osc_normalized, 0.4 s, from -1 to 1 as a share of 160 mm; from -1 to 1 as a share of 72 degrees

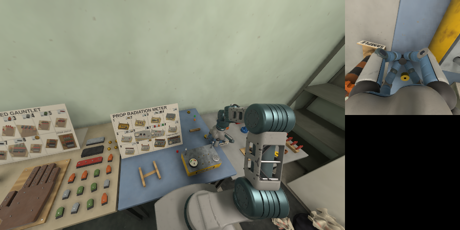R 404 -269 20, 0 0 -100, 50 87 0, 17, tips 0 -17 157, 18 0 157, 0 18 157, -18 0 157. Base. Camera 20 142 723, 71 -19 -68, -25 -97 0

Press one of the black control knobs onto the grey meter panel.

[0.000, -0.001, 0.105, 0.000, 0.000, 0.000, 0.98, 0.000, 0.000, 0.000, 0.000, 0.000, 0.000, 0.000, 0.000, 0.000, 0.000, 0.000, 0.000, 0.000, 0.000, 0.000]
